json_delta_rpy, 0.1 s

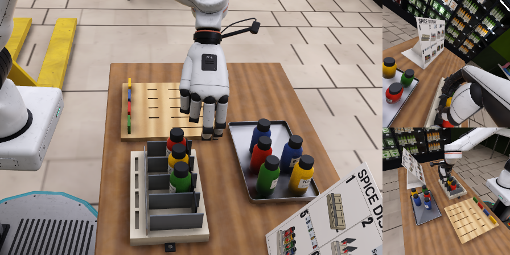R 626 -98 1022, 0 0 -100, 0 -100 0, 41, tips 22 36 176, 33 98 178, 8 97 178, -14 57 94, -31 56 84. Base. Camera 534 -839 1644, 5 76 -65, 100 -1 6

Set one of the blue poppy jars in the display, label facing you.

{"arm": {"position": {"x": 5.7, "y": 2.8, "z": 0.6}, "rotation": {"roll": 0.1, "pitch": 0.1, "yaw": 4.2}}}
